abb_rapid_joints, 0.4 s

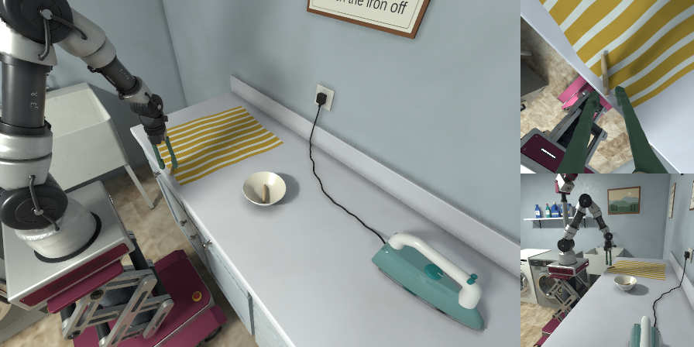R joints -10 24 12 131 -12 25 -28, 392 130 54, 0 1 -100, 86 -51 -1, 31. Torso joints 250. Camera 237 -630 707, 44 54 -71, 78 -63 0
MoveAbsJ [-9.8,24.0,12.1,131.1,-11.6,24.9,-28.1], vmax, fine, tool0;
g_MoveTo 31.0;
Set_torso [250.3];

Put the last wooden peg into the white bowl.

MoveAbsJ [-14.7,28.0,9.7,126.4,-10.5,25.7,-20.8], vmax, fine, tool0;
g_MoveTo 37.0;
